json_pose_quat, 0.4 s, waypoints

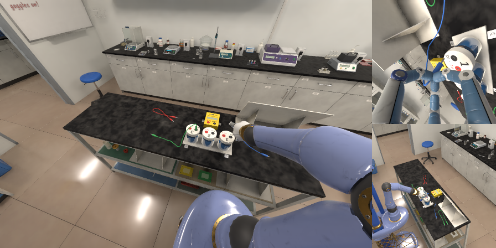R 509 15 196, 73 2 -69, -38 84 -38, 1, tips 0 -10 133, 5 3 131, -7 6 134. Base. Head 15 47. Camera 17 171 703, 66 18 -73, 26 -97 0
{"arm": {"position": [0.509, 0.015, 0.196], "rotation": [0.381, -0.261, 0.881, -0.103], "gripper": 0.001, "thumb": [0.000, -0.010, 0.133], "index": [0.005, 0.003, 0.131], "middle": [-0.007, 0.006, 0.134]}, "base": [0.000, 0.000, 0.000], "head": [0.260, 0.821]}

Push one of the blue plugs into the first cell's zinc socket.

{"arm": {"position": [0.512, 0.026, 0.183], "rotation": [0.396, -0.188, 0.896, -0.071], "gripper": 0.000, "thumb": [0.000, -0.004, 0.129], "index": [0.000, 0.001, 0.127], "middle": [0.001, -0.001, 0.127]}, "head": [0.259, 0.821]}
